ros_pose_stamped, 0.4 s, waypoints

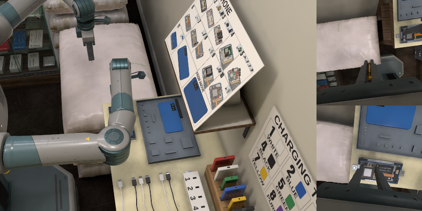R 571 51 31, 0 -2 -100, -1 -100 2, 42. L 470 292 141, 0 0 -100, 0 -100 0, 10. Base. Camera 474 -846 1219, 17 59 -79, 98 -21 5
right_pose: {position: {x: 0.5713, y: 0.0510, z: 0.0307}, orientation: {x: 1.000, y: -0.007, z: 0.000, w: 0.009}}
right_gripper: {position: 0.0419}
left_pose: {position: {x: 0.4704, y: 0.2918, z: 0.1410}, orientation: {x: 1.000, y: 0.001, z: 0.000, w: 0.001}}
left_gripper: {position: 0.0103}
base: {forward: 0.0000, left: 0.0000, turn_left: 0.000}

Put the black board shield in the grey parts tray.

right_pose: {position: {x: 0.5713, y: 0.0510, z: 0.0407}, orientation: {x: 1.000, y: -0.006, z: 0.000, w: 0.009}}
left_pose: {position: {x: 0.4697, y: 0.2922, z: 0.1410}, orientation: {x: 1.000, y: 0.005, z: -0.001, w: 0.003}}
left_gripper: {position: 0.0000}
base: {forward: -0.0003, left: 0.0000, turn_left: 0.000}
